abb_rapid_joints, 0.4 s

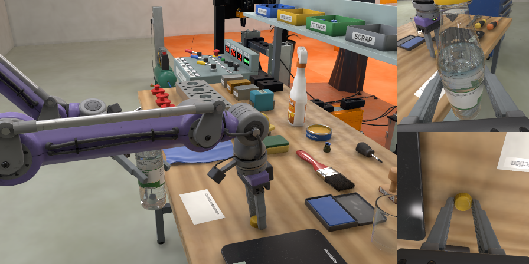R joints -4 59 85 0 74 0, 721 -121 896, 15 1 -99, -7 100 0, 31. L joints 0 16 135 70 55 95, 510 -6 985, 54 -77 -35, -82 -57 0, 59. Torso joints 300. Camera 441 -743 1415, 21 89 -41, 97 -24 -2
T_ROB_R: MoveAbsJ [-4.2,59.2,84.7,-0.4,74.2,0.2], vmax, fine, tool0;
T_ROB_R: g_MoveTo 30.7;
T_ROB_L: MoveAbsJ [0.1,15.9,135.3,70.2,55.1,95.4], vmax, fine, tool0;
T_ROB_L: g_MoveTo 59.4;
Set_torso [299.6];

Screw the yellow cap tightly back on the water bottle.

T_ROB_R: MoveAbsJ [-4.2,57.6,84.0,-0.1,73.6,-4.4], vmax, fine, tool0;
T_ROB_R: g_MoveTo 0.0;
T_ROB_L: MoveAbsJ [0.2,15.6,135.3,70.3,55.1,95.3], vmax, fine, tool0;
T_ROB_L: g_MoveTo 49.4;
